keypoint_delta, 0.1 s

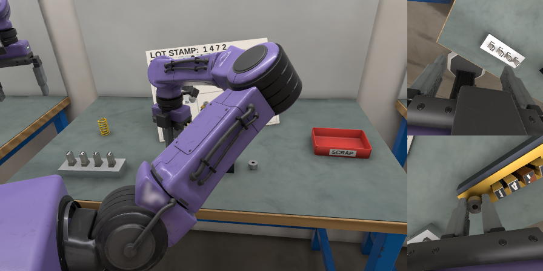R -106 450 701, -1 100 0, 86 1 -51, 24. L -475 270 702, 0 100 0, 97 0 25, 94. Camera 519, -3 52 86, 100 5 0

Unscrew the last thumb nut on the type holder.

R501500500497500481500501520 L500500500
